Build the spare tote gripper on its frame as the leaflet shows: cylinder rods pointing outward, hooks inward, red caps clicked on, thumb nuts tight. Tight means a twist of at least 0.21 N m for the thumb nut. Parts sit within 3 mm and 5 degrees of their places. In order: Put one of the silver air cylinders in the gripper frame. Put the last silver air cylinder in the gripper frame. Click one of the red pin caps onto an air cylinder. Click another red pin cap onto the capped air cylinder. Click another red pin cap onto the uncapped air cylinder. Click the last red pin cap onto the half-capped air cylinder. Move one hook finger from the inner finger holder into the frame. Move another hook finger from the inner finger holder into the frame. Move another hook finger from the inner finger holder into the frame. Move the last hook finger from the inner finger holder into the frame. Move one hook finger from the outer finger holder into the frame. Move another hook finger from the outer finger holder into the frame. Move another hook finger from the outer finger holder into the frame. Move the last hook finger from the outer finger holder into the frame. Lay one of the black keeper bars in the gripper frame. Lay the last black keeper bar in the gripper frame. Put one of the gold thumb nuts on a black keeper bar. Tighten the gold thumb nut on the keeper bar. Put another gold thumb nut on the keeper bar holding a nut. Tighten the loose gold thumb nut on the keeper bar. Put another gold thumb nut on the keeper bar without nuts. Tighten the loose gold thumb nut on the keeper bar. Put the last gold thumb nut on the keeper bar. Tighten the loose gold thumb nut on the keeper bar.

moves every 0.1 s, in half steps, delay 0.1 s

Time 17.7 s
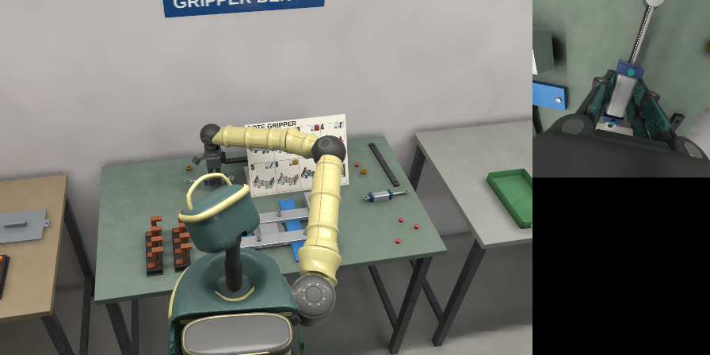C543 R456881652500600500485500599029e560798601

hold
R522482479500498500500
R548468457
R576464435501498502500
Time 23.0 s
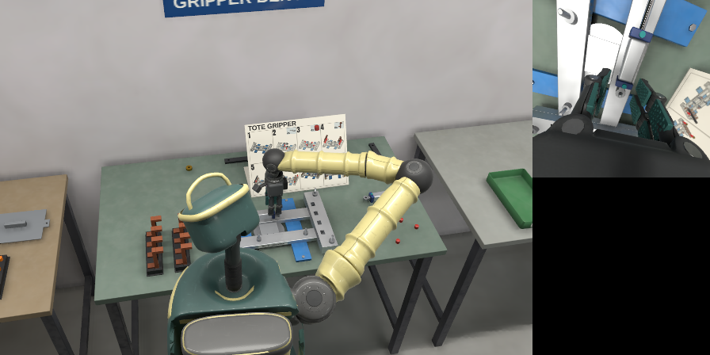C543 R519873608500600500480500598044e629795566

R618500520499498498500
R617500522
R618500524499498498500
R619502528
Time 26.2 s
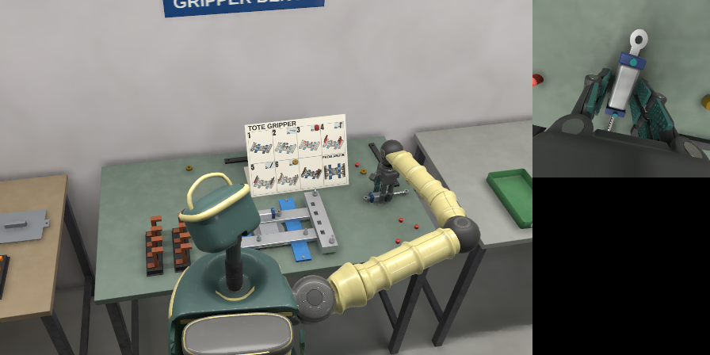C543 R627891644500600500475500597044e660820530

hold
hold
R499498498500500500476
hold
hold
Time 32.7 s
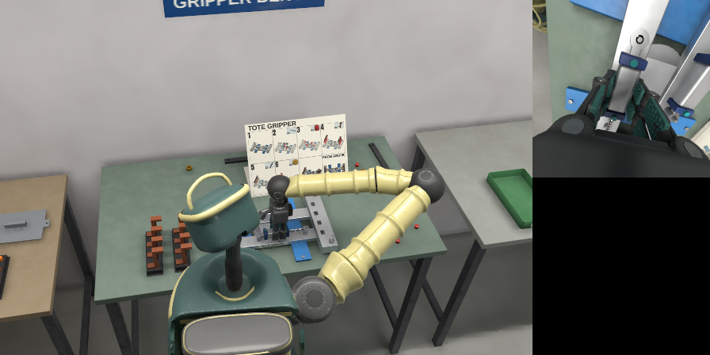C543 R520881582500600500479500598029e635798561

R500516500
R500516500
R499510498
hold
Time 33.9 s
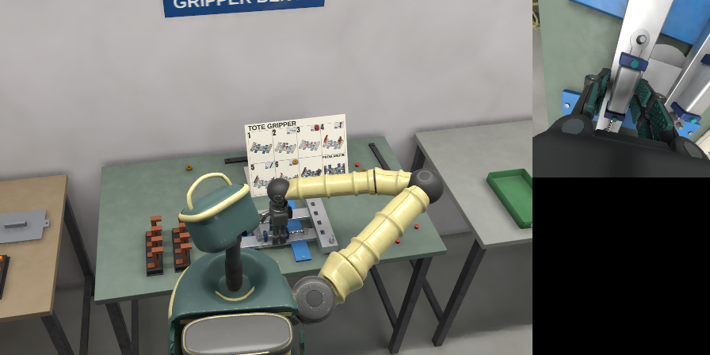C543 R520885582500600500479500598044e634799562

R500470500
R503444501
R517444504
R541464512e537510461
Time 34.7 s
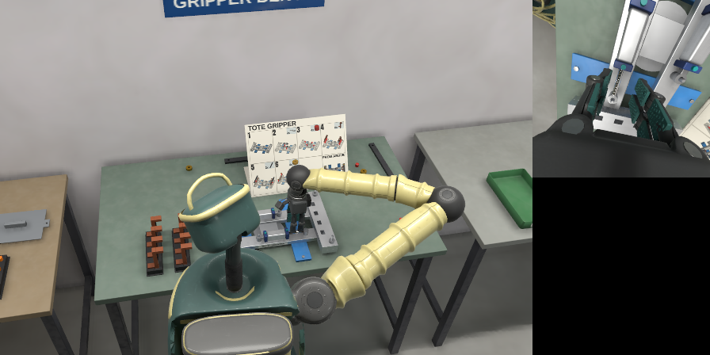C543 R539873587499600500479500598034e648803546

R626504523
R627506521
R629506514
R628506510
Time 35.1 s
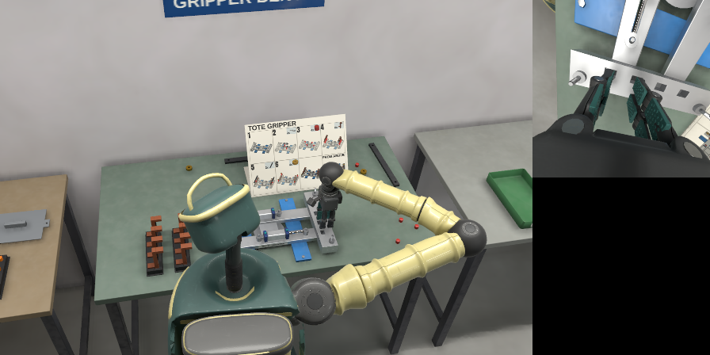C543 R567874592499600500480500598034e662817524

R628506506
R627506502
R627508497
R628508495
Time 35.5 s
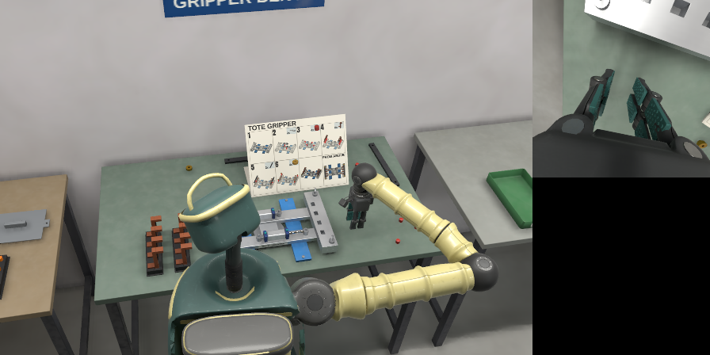C543 R595876593499600500480500598034e670832503

R626508489499502498500
R620510485e503548435
R610512485e502538437
R594512484
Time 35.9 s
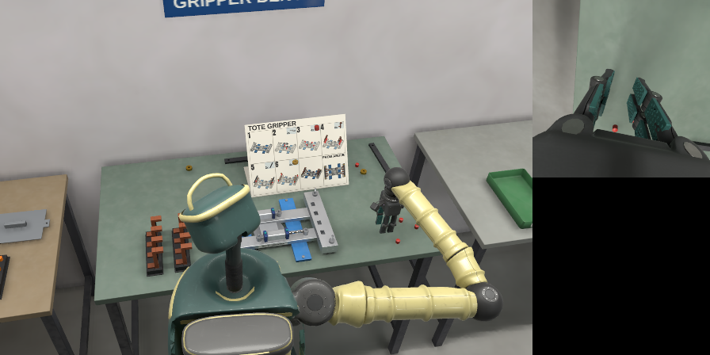C543 R623878590498600500481500598034e672845486

R574514485
R553516489
R534514494
R518512496
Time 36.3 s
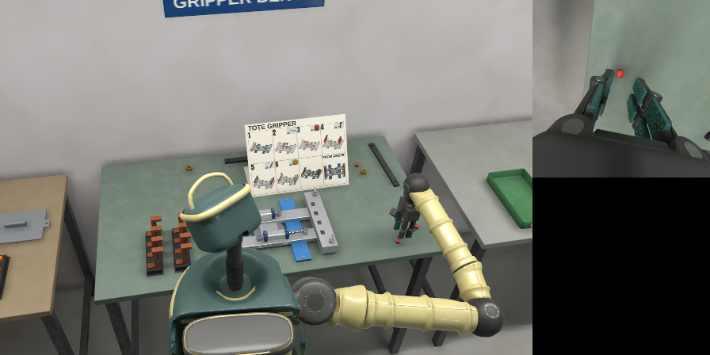C543 R638882588499600500481500598034e672851477

hold
R497500499
hold
hold
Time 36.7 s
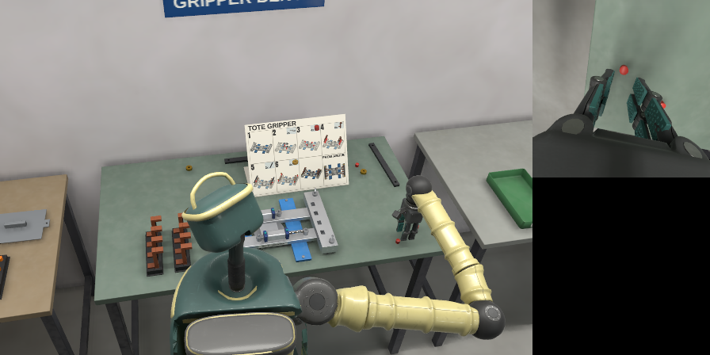C543 R640884587499600500481500598034e672852476

hold
hold
hold
hold
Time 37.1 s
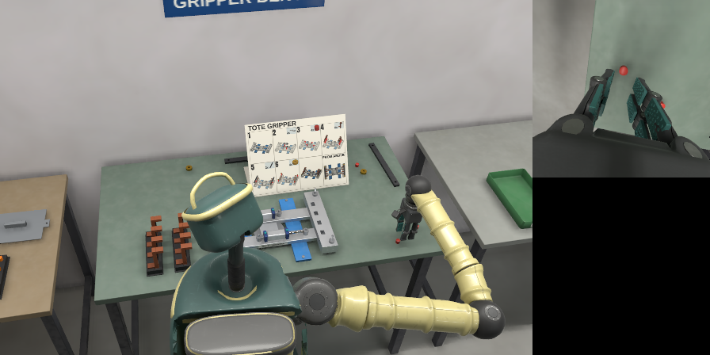C543 R639883587499600500481500598034e672852476

hold
hold
R502502499
R504504500
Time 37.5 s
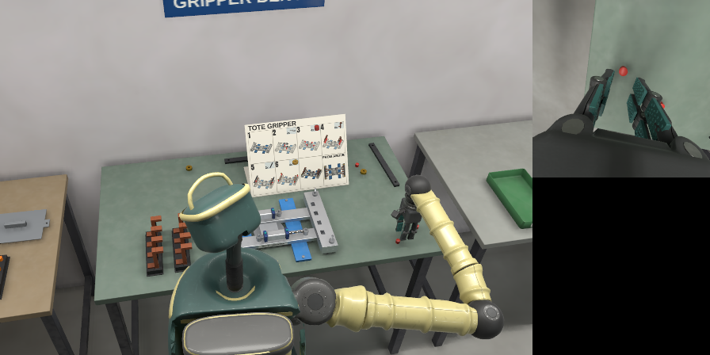C543 R639883587500600500481500598034e672852476

hold
hold
hold
hold
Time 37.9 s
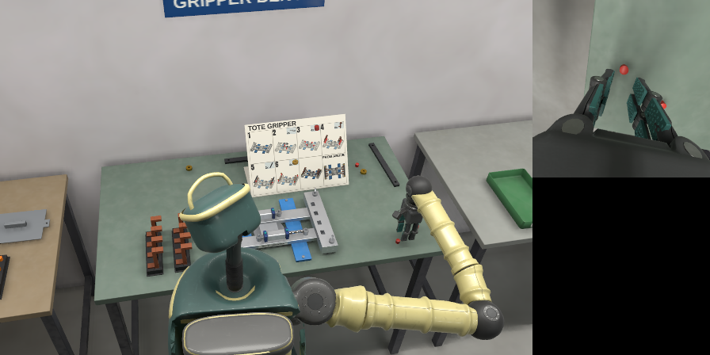C543 R640884587499600500481500598034e672852475

R492514496
R489530493501500497500
R492534495
R495528498
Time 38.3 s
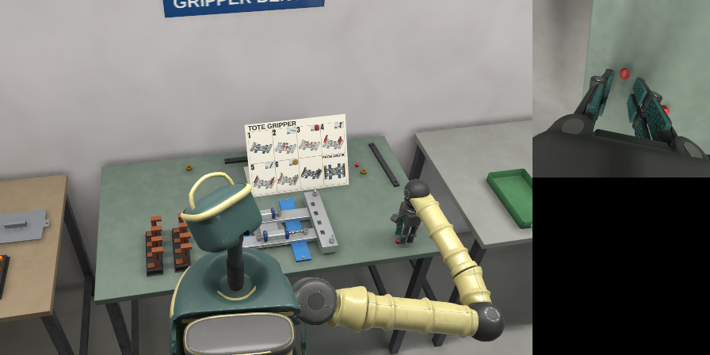C543 R639888586500600500481500598034e671853474

R497522499
R497514499
hold
hold
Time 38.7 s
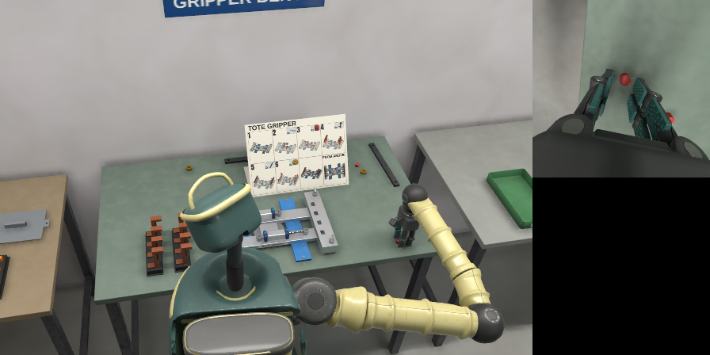C543 R639893586500600500481500598034e671854473

R500500500500500500474
hold
hold
hold
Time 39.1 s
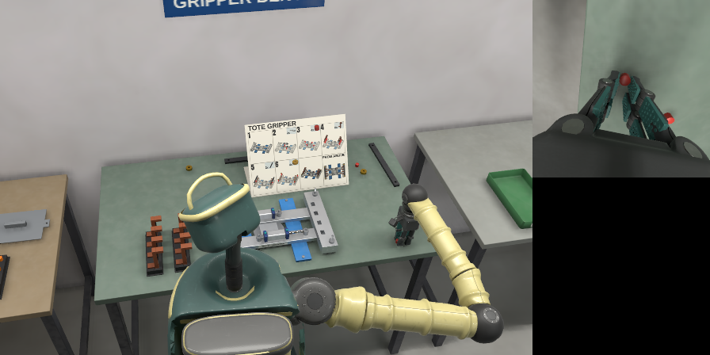C543 R639893586500600500481500598014e671854473

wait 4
R497498499
hold
hold
R497474499
R497450499
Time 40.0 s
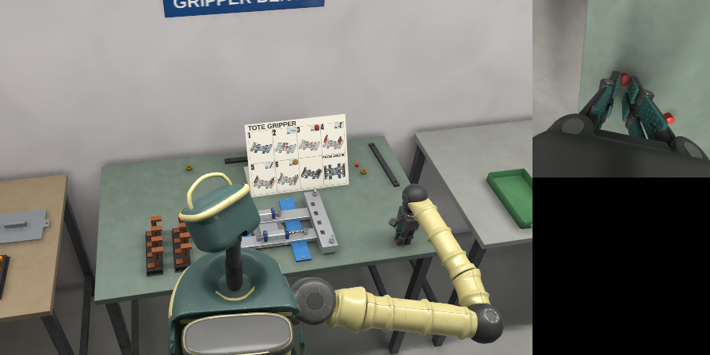C543 R639893586500600500481500598015e671854473

R498446501
R498454501
R498472501
R497490499
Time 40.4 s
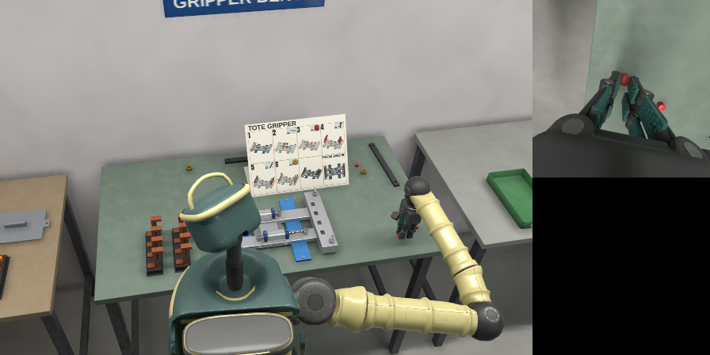C543 R639882586500600501481499598015e672853475

hold
hold
R471496502
R441492503
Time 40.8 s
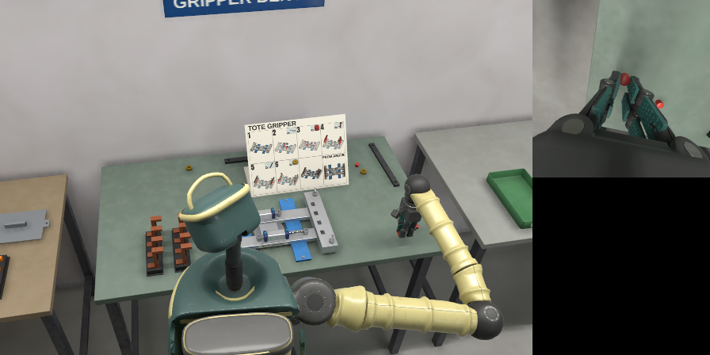C543 R639881586500600500481500598015e672853475

R417488501
R400486501
R386482502
R375482504
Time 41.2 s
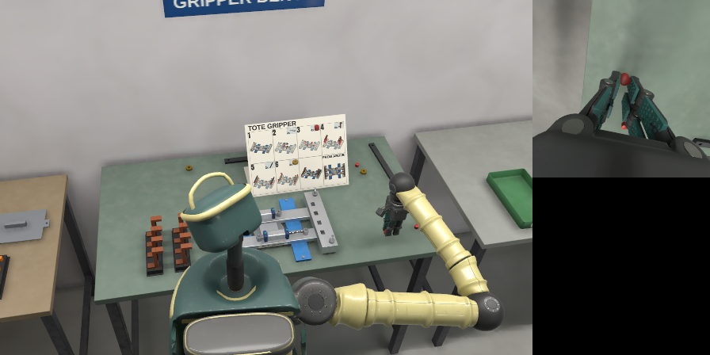C543 R623879587501600500481500598015e672848482

R373482503
R370482501
R371482503
R373484503500498504500
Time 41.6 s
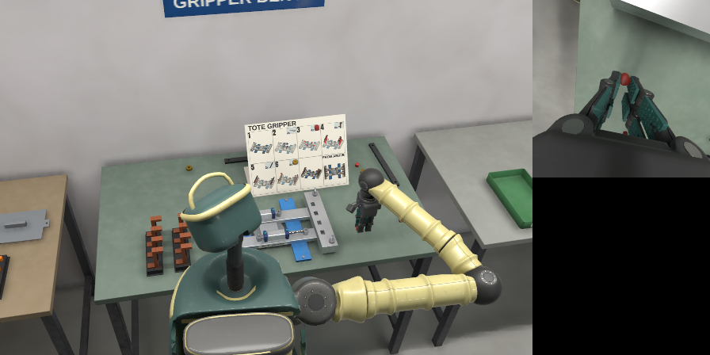C543 R595876587502600500481500598015e671835498

R375488504
R375490504e461432602
R382494504
R396500502
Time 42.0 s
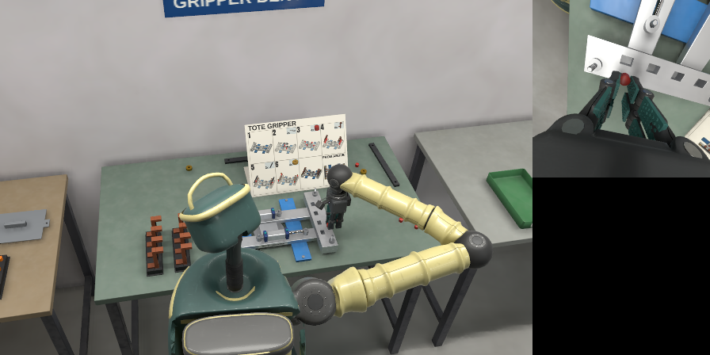C543 R568873588501600500480500598015e665819519

R426508502
R458514501
R483508500
R494502500
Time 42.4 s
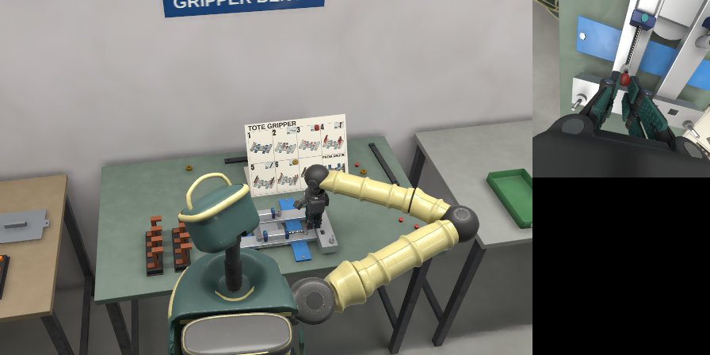C543 R551875588500600500480501598015e657810533

hold
hold
hold
hold
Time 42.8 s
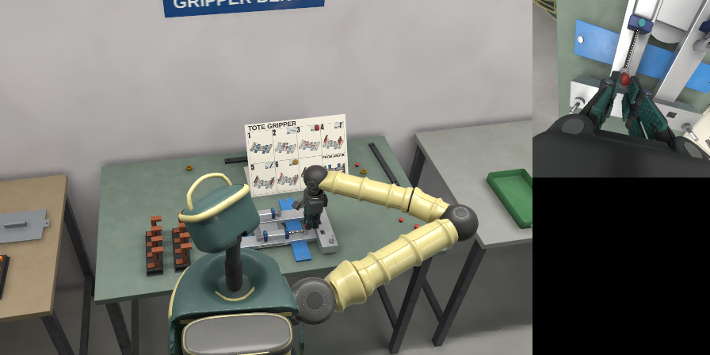C543 R551875588500600500480500598015e657810534

R500498500
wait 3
R499506498
R499512498
R499514498
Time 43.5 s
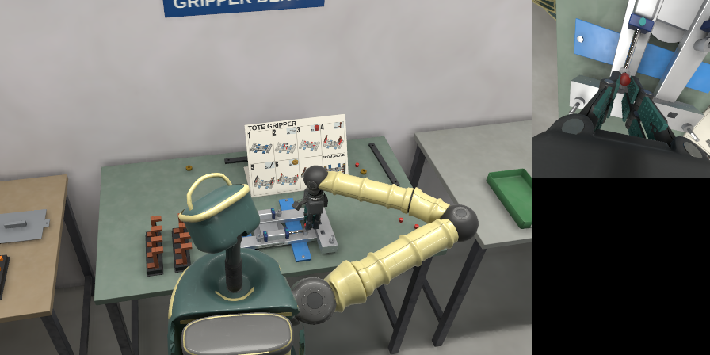C543 R551876588500600500480500598015e657810534

R497514499
R498514501
R500516500
R499516498
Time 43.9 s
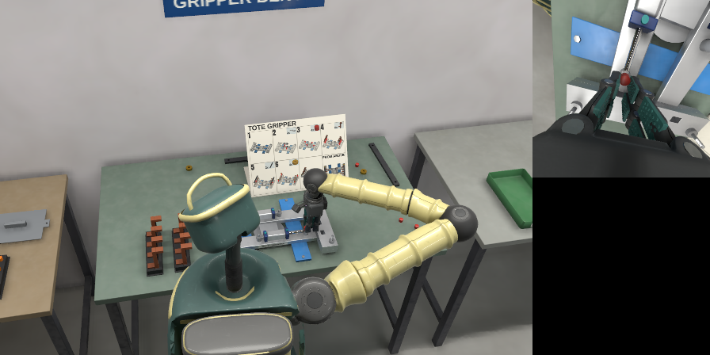C543 R551879588500600500480500598015e657811534

R499516498
hold
R499516498
hold
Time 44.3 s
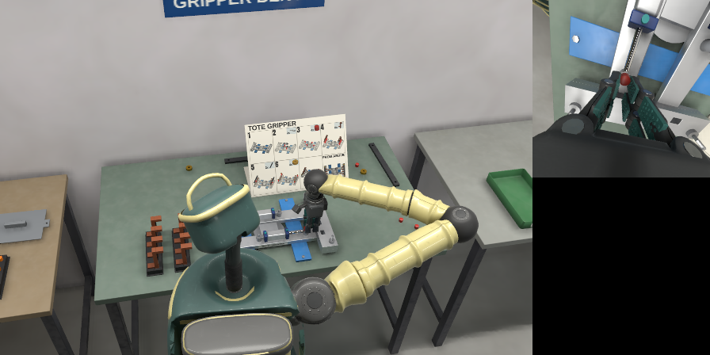C543 R551879588499600500480500598015e657812534

hold
R499506498
R499498498
hold
hold
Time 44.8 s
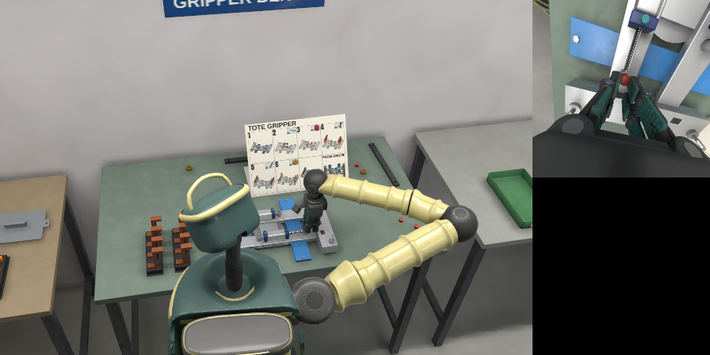C543 R551879588499600500480500598015e657812534

hold
R499498498499500498514
R499500498499500498509
hold
R500500500
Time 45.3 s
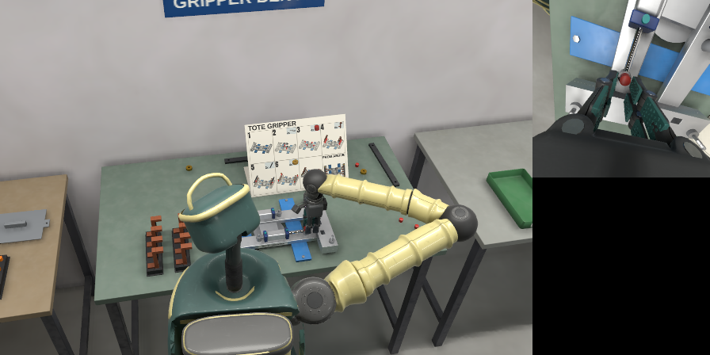C543 R551879588500600500480500598024e657811534

hold
hold
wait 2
R500480500500502500500
R509460501500506500500
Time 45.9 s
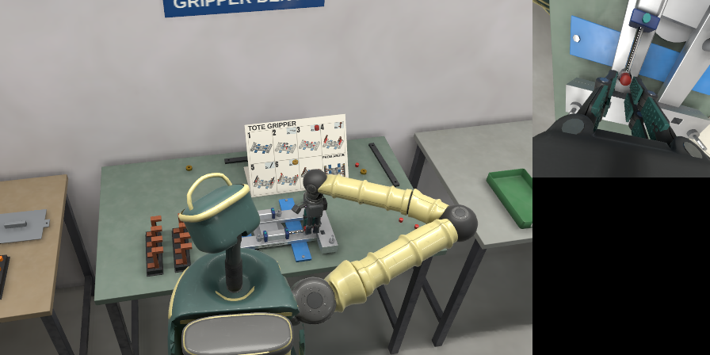C543 R551879588500600500480500598024e657811534

R543464505500524500500
R579482511500546500500
R604496517500568500500
R618502518500584500510
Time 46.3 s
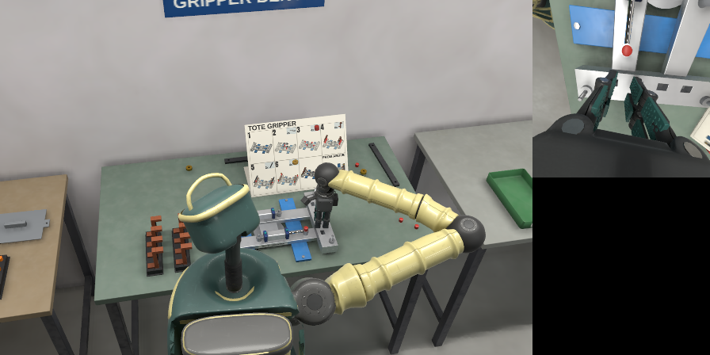C543 R563873590500600500505500600024e661814526

R620504517502594499500
R620504517501600497500
R618506518499602498500
R613508518499602498500
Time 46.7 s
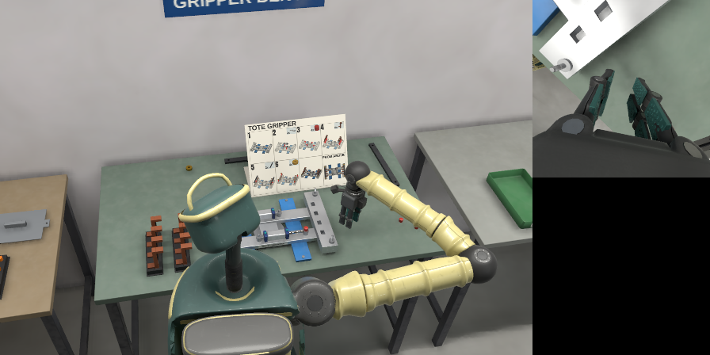C543 R589874594499600500570501571034e669828508

R611508516501604497500
R613508516501604497500
R611508516501600497500
R607508518499594496500
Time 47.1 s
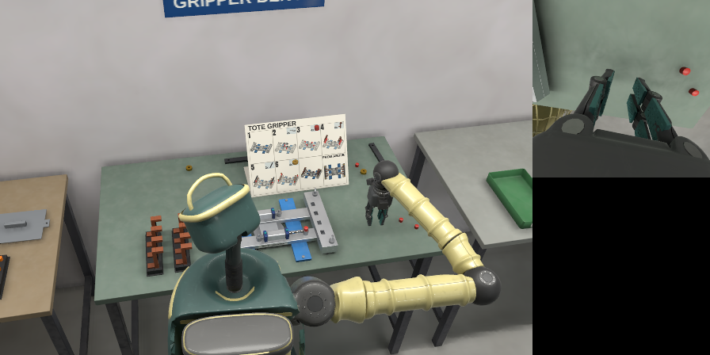C543 R614876597498600500600502501034e671838495

R598508517499584496500
R590508513501576497500e502510478
R581508512501566497500
R573508511501554497500
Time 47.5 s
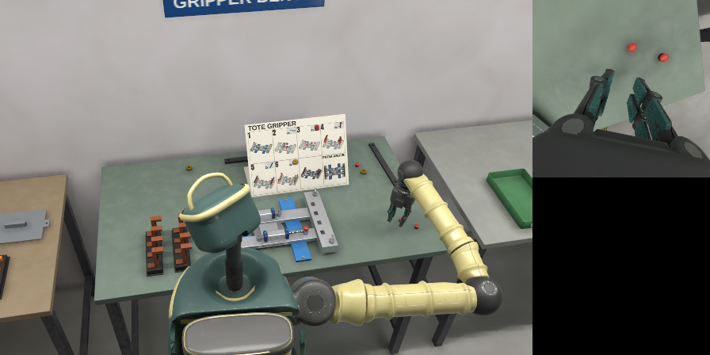C543 R636878601499600500582501443034e672843490

R562508513501544497500
R555510509501538497500
R543512507501528497500
R529512504501520497500
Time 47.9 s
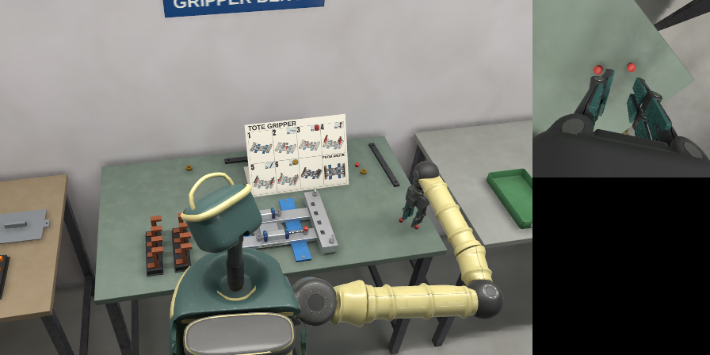C543 R650881603499600500559501420034e672844488

R518510502499514498500
R507508502499510498500
R498504501
hold
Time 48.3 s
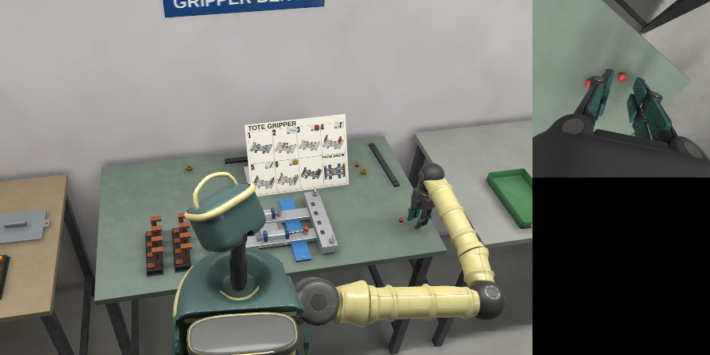C543 R655884604499600500551500414034e672844487

hold
hold
hold
hold
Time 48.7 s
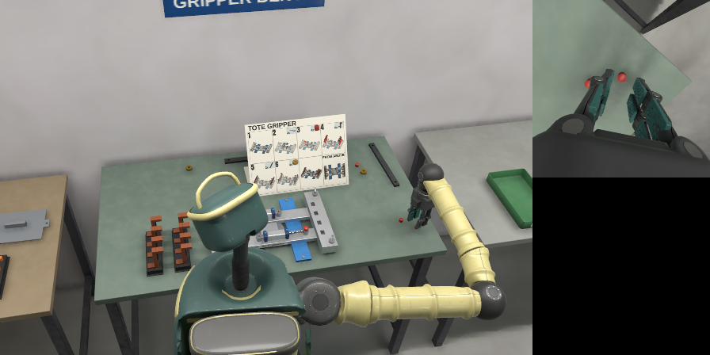C543 R654883603500600500551500414034e672844488

hold
hold
hold
R500502500
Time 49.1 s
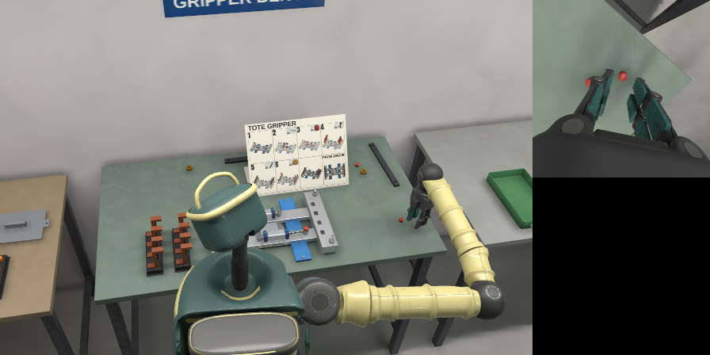C543 R654883603500600500551500414034e672844488

hold
hold
hold
hold
